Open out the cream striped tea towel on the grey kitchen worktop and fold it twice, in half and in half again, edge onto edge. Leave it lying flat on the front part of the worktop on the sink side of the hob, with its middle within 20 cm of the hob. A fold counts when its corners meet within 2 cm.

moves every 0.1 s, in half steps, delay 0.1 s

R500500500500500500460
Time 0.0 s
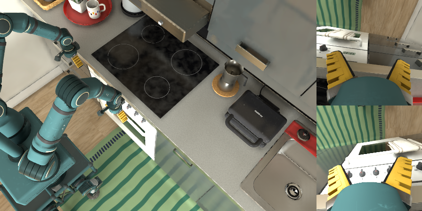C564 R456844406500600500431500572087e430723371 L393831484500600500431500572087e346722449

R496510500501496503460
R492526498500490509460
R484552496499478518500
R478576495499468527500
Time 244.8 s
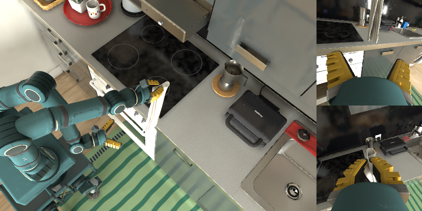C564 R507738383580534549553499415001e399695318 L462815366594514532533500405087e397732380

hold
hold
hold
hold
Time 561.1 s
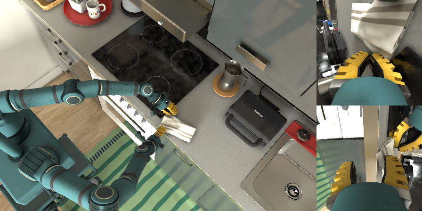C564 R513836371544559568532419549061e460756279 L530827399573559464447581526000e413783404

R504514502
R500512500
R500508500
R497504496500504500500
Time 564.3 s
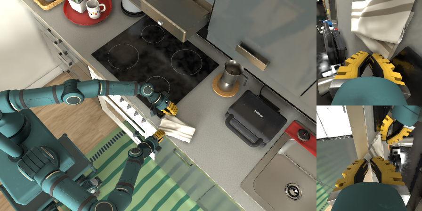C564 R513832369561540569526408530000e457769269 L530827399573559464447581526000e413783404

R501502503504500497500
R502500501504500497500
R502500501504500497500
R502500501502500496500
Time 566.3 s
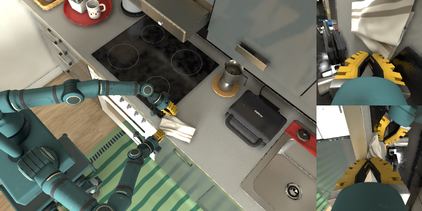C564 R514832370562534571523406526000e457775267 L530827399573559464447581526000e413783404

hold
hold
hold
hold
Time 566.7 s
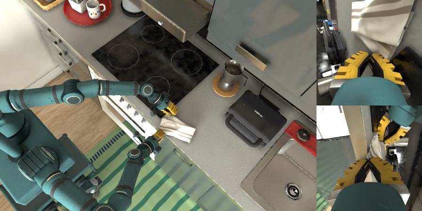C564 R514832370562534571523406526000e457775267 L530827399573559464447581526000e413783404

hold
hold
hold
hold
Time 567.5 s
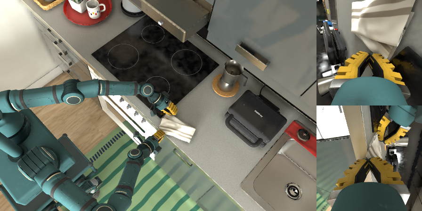C564 R514832370562534571523406526000e457775267 L530827399573559464447581526000e413783404

R501492498
R504488497
R504484497
R504482497
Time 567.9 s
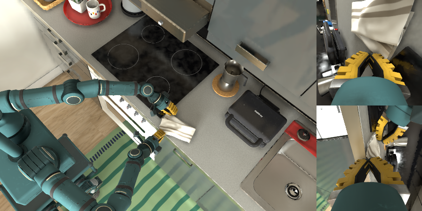C564 R514830370562534571523406526000e456773266 L530827399573559464447581526000e413783404

R504484497
R504486497
R504490497
hold
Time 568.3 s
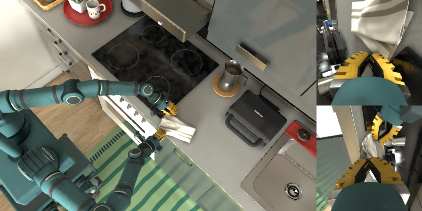C564 R515827369562534571523406526000e456770266 L530827399573559464447581526000e413783404

hold
hold
R504500497
R506500497500500500540
R512502495500500500540
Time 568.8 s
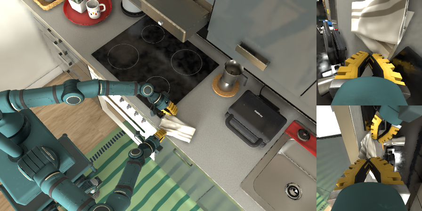C564 R515827369562534571523406526000e455770266 L530827399573559464447581526000e413783404

R514502496500500500540
R512502495500500500540
R505500496500500500540
R502500496500500500540
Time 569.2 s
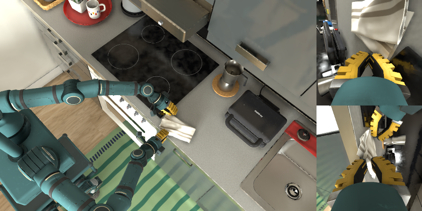C564 R518827368562534571523406525023e455771266 L530827399573559464447581526000e413783404

R499500497500500500524
hold
R499500497
R498502499496498503500
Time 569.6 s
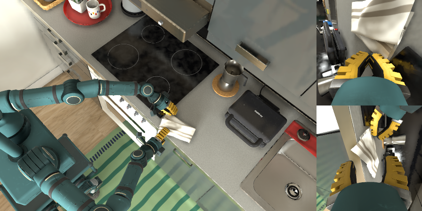C564 R517827367562534571523406525062e455771265 L530827399573559464447581526000e413783404

R497506501492496507500
R495510504483496514500
R494516506476496519500
R493516510475494521500
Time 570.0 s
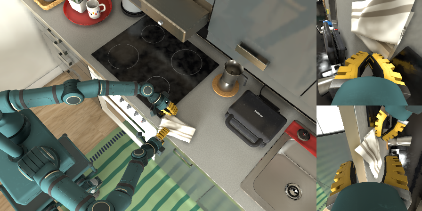C564 R517828367558543569528410533062e456765268 L530827399573559464447581526000e413783404

R493518510476494519500
R490518510484494512500
R490520515493494505500
R491520513498494504500
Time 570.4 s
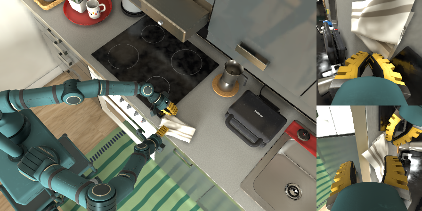C564 R515832370550558564535419546062e458751280 L530827399573559464447581526000e413783404

R494514511
R496506507
hold
hold
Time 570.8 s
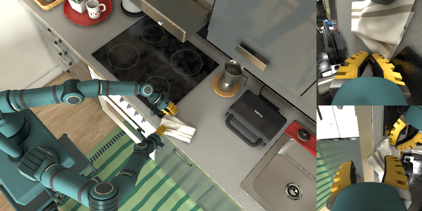C564 R513834372548559565535419547062e460752282 L530827399573559464447581526000e413783404

hold
R500506500
R500510500
R500514500
R500514500
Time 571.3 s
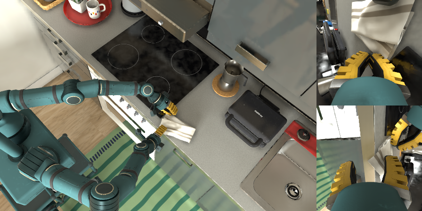C564 R513836372548559565535419547062e460753282 L530827399573559464447581526000e413783404

R500516500
R500516500
R501510498
R501506498
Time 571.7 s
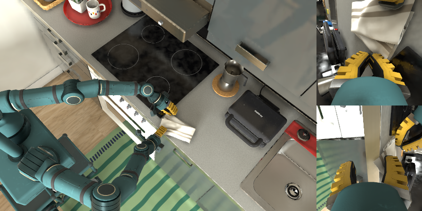C564 R513839372548559565535419548062e461756281 L530827399573559464447581526000e413783404

R498502495500502500500
R495502493500506500500
R492500489500508500500
R493500487500508500500
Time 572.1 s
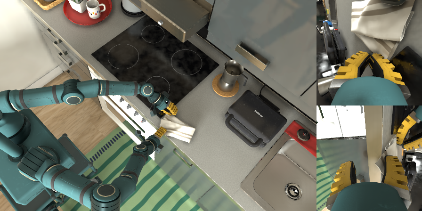C564 R513839371549559564536419547062e461756281 L530827399573559464447581526000e413783404

R495500488500506500500
R497500494501504498500
R499494497505504496500
R500490500508504493478
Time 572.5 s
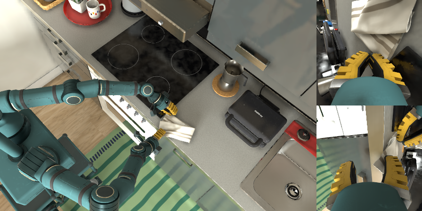C564 R512839368552558562537419545062e460756279 L530827399573559464447581526000e413783404

R503484504513502489500
R503484506517502484500
R503486506521502482500e491568457
R504488509523500478500
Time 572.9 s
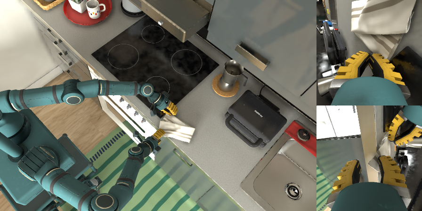C564 R512836369558547566531412535042e459762273 L530827399573559464447581526000e413783404

R506490510526500478500
R505490507525500479500
R503488506520500484500
R502484505513500489500
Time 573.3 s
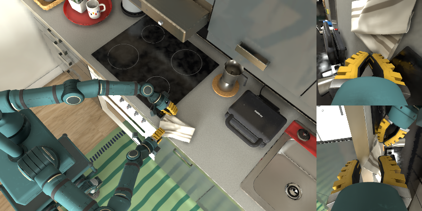C564 R513833371563526573518404520041e456781265 L530827399573559464447581526000e413783404

R503480504
R502478501
R499480502
R499484502
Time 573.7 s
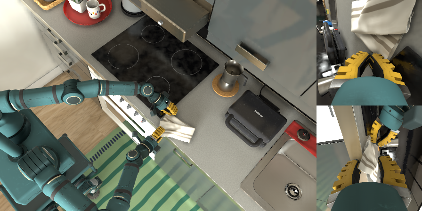C564 R513829372564521574514402516041e455785263 L530827399573559464447581526000e413783404

hold
hold
hold
R500500500501500498460
hold
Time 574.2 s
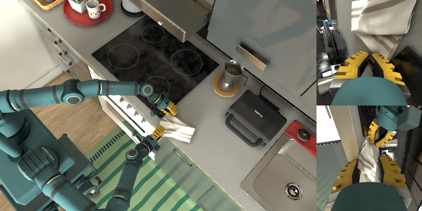C564 R513828372564521574514402516041e455783263 L530827399573559464447581526000e413783404

R500500500500500500500
hold
hold
hold
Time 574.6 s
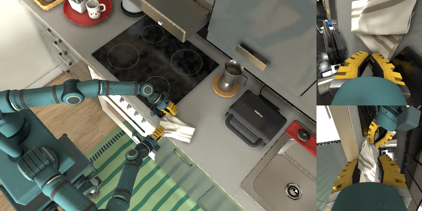C564 R513827372564521574514402516032e455784263 L530827399573559464447581526000e413783404

hold
hold
hold
hold
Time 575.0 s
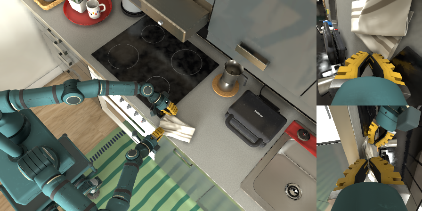C564 R513827372564521574514402516001e455784263 L530827399573559464447581526000e413783404

hold
hold
hold
hold
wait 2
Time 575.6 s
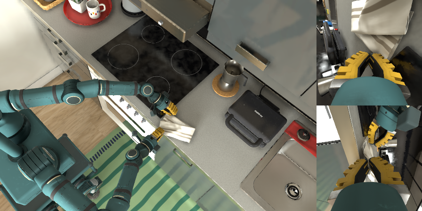C564 R513827372564521574514402516001e455784263 L530827399573559464447581526000e413783404

hold
hold
hold
hold
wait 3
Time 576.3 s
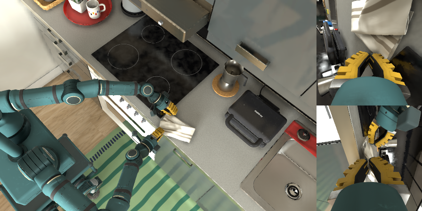C564 R513827372564521574514402516001e455784263 L530827399573559464447581526000e413783404

hold
R504496500504502505500
R508490498508506511500
R514482496515512522500
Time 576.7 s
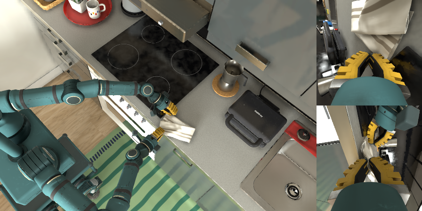C564 R513827372565521573516402514001e455784263 L530827399573559464447581526000e413783404

R518474496522518527500
R522470496526520532500
R523466494527522535500
R524468493528522536500
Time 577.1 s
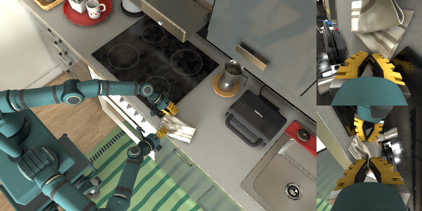C564 R517822371569524569536407496001e455781263 L530827399573559464447581526000e413783404

R525468495528524536500
R527472496529524534500e506480510
R528474499531524530500e509488514
R530478498532524529500e507502508
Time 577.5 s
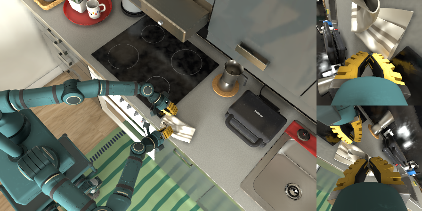C564 R522815370573528562555422471001e456776265 L530827399573559464447581526000e413783404

R530478500532524529500e509506512
R530476498532526529500e509508509
R528478499530524528500
R528480499530524528500
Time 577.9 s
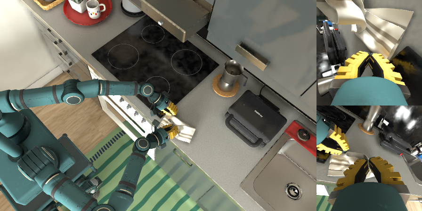C564 R528810370578530555561444444001e457777267 L530827399573559464447581526000e413783404

R526482498527522526500
R519486499521518520500
R514488499516512513500
hold
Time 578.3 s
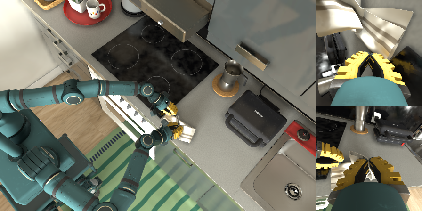C564 R533807369580534550560465428001e459777269 L530827399573559464447581526000e413783404

hold
R500500500500500500500
hold
hold
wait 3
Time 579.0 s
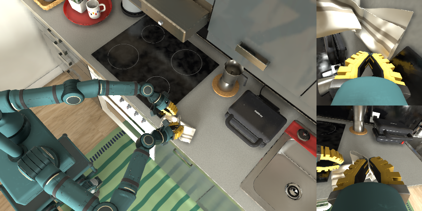C564 R534807369580534550560468426001e459778269 L530827399573559464447581526000e413783404

hold
hold
hold
hold
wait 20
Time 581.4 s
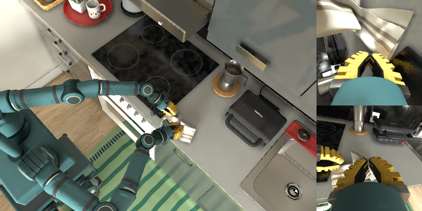C564 R534807369580534550560468426001e459778269 L530827399573559464447581526000e413783404

hold
L502498501
L500494500
L499492497
L497492494
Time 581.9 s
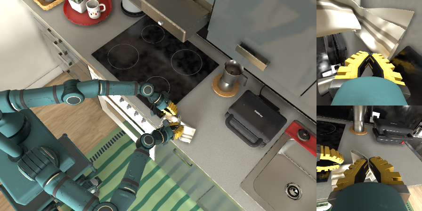C564 R534807369580534550560468426001e459778269 L530827399572559464447581526000e413783404

L495496493
L494498490
L494498490
L492500489
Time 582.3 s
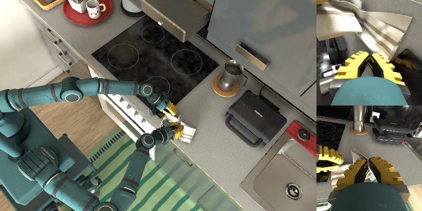C564 R534807369580534550560468426001e459778269 L529826398573559464447581526000e412778404

L493500492
L493500492
hold
hold
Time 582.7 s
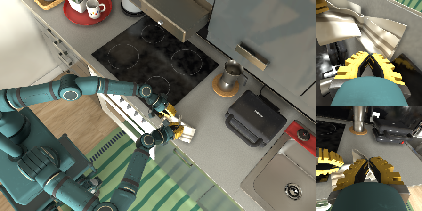C564 R534807369580534550560468426001e459778269 L528826396573559464447581526000e412774405

hold
hold
hold
hold
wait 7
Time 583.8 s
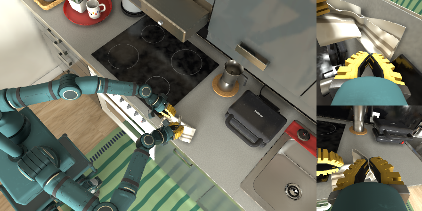C564 R534807369580534550560468426001e459778269 L528826396573559464447581526000e412773405

hold
hold
hold
hold
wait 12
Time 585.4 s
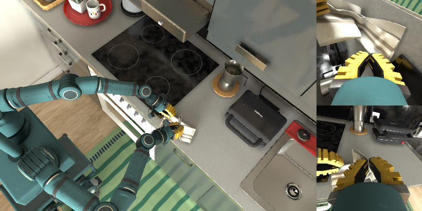C564 R534807369580534550560468426001e459778269 L528826396573559464447581526000e412773405

hold
hold
hold
hold
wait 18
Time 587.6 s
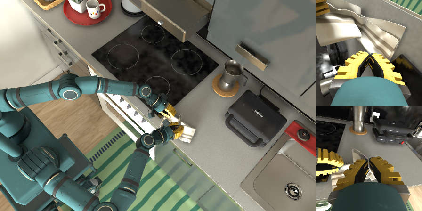C564 R534807369580534550560468426001e459778269 L528826396573559464447581526000e412773405

hold
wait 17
L500496500
L502490501
L502482501
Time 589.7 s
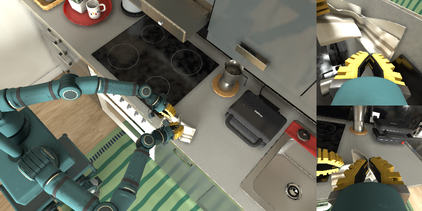C564 R534807369580534550560468426001e459778269 L528826396573559464447581526000e412773405

L503480504
L505484507499500497500
L508490511497500494500
L513498514496500491500
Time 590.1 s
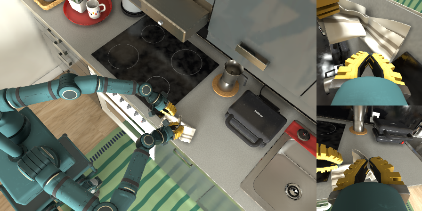C564 R534807369580534550560468426001e459778269 L528822397573558464448581526000e412772405

L515500515495500488500
L513502514494500490500
L509500512495498493500
hold
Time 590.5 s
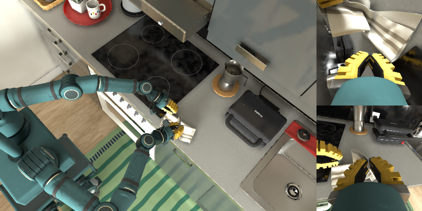C564 R534807369580534550560468426001e459778269 L531822399577552462454586523000e412777407

hold
hold
hold
L502500501
hold
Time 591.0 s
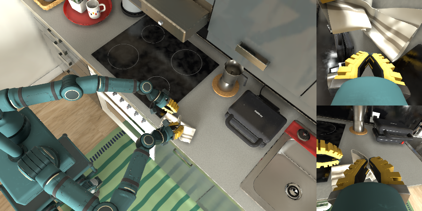C564 R534807369580534550560468426001e459778269 L531822400578550462455586522000e412779407

hold
hold
hold
hold
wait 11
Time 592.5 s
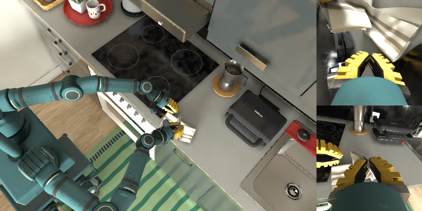C564 R534807369580534550560468426001e459778269 L532822400578550462455586522000e412779407

hold
hold
hold
hold
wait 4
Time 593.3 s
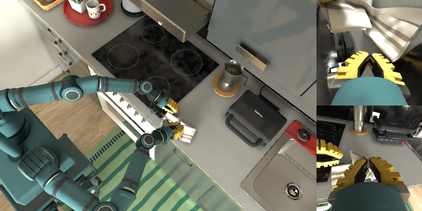C564 R534807369580534550560468426001e459778269 L532822400578550462455586522000e412779407

hold
hold
hold
hold
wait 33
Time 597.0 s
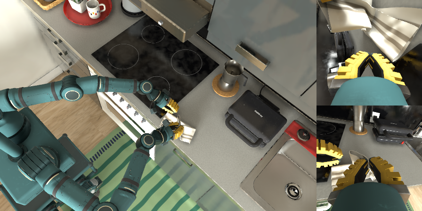C564 R534807369580534550560468426001e459778269 L532822400578550462455586522000e412779407

hold
hold
hold
hold
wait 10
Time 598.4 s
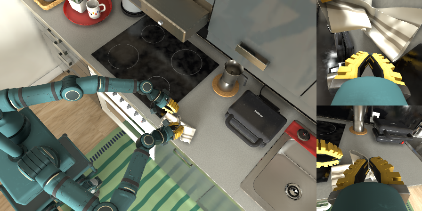C564 R534807369580534550560468426001e459778269 L532822400578550462455586522000e412779407

hold
hold
hold
hold
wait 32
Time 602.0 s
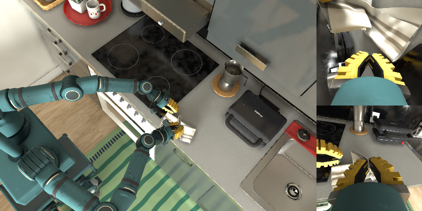C564 R534807369580534550560468426001e459778269 L532822400578550462455586522000e412779407

hold
hold
hold
hold
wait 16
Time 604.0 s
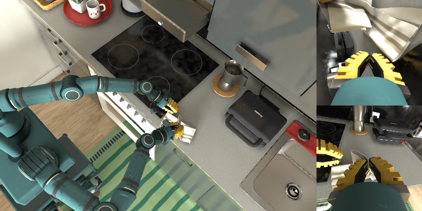C564 R534807369580534550560468426001e459778269 L532822400578550462455586522000e412779407

hold
hold
hold
hold
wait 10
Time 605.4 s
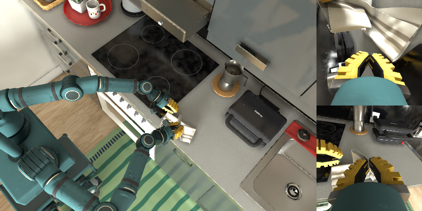C564 R534807369580534550560468426001e459778269 L532822400578550462455586522000e412779407

hold
hold
hold
hold
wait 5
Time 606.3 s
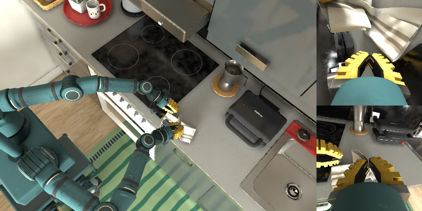C564 R534807369580534550560468426001e459778269 L532822400578550462455586522000e412779407

hold
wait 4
R505498498502500501500 L498500499497496501523
R509494496504502502500 L494498499494492506500
R516490491505504503500 L490496497489486512500
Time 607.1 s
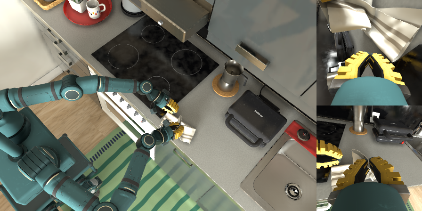C564 R534806369580534550560469426001e459778269 L531822400578550463454586520000e412779407

R521486486506506506500 L488492498485478515500
R526482482508506506500 L484494496482474517500
R527480483509506505500 L484492496481474519500
R527482483509506505500 L484494496480474521500
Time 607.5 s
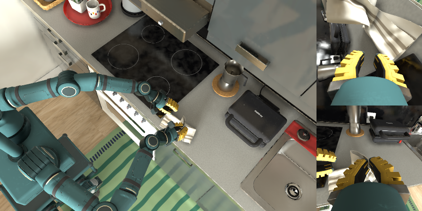C564 R539803366580534548558474422001e459776269 L529821399578555469443582502025e411770407

R526484485509508505500 L485494494480472521500
R520486488507506504500 L486496492481472519500
R516490491505504503500 L486498488481472519500
R513492493505502503500 L488500484481474519500
